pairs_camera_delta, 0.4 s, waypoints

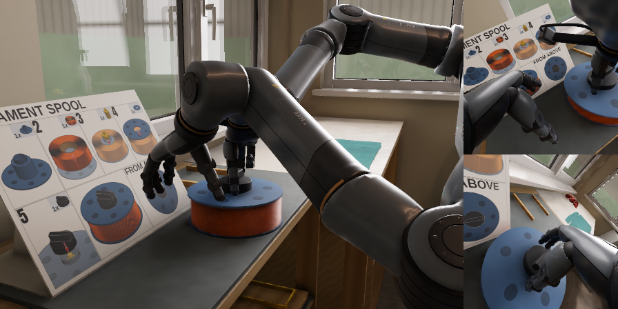R 7 55 916, 0 97 23, 4 -23 97, 84, tips 17 -4 123, 28 97 125, 6 97 125, -13 40 66. L -72 57 748, 17 86 47, 84 12 -53, 96, tips 17 13 122, 29 -106 123, 6 -107 125, -18 -107 121. Camera 361, -1 -97 -23

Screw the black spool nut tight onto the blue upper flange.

R: position x=-1 y=+0 z=+0 rotation rx=+0.0 ry=-25.1 rz=-6.2 grip=-1 thumb thumb_x=+0 thumb_y=-1 thumb_z=+0 index index_x=+0 index_y=+0 index_z=+0 middle middle_x=+0 middle_y=+0 middle_z=+0 ring ring_x=+0 ring_y=+1 ring_z=-1 | L: position x=+0 y=+0 z=+0 thumb thumb_x=+0 thumb_y=+0 thumb_z=+0 index index_x=+0 index_y=+0 index_z=+0 middle middle_x=+0 middle_y=+0 middle_z=-1 ring ring_x=+0 ring_y=+1 ring_z=+0
